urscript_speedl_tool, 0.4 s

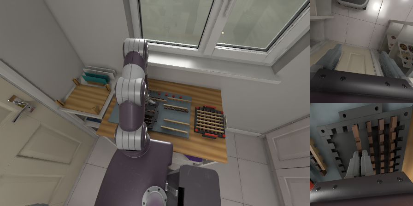R -70 779 431, -1 100 0, -20 0 -98, 8. L -463 637 -148, 0 100 0, -18 0 -98, 94. Base. Head -80 58. Camera 842, 0 85 53, 100 0 0

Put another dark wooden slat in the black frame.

speedl(in_tool([-0.003, 0.000, 0.016, 0.00, -0.14, 0.00]), a=5) # right
rq_move(255) # right
speedl(in_tool([0.000, 0.000, 0.000, 0.00, 0.00, 0.00]), a=5) # left
rq_move(0) # left
set_base([0.000, 0.000, 0.000])
set_head([0.00, 0.00])
